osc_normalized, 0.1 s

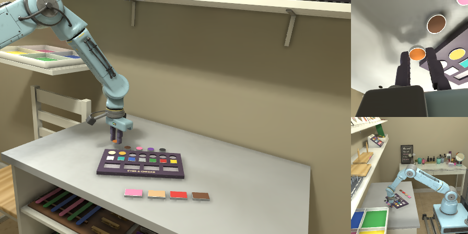R 602 -176 40, 0 0 -100, -20 -98 0, 24. Camera -145 -758 478, 86 39 -34, 45 -89 10

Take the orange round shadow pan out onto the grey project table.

[0.001, 0.001, -0.050, 0.000, 0.000, 0.000, 0.99]
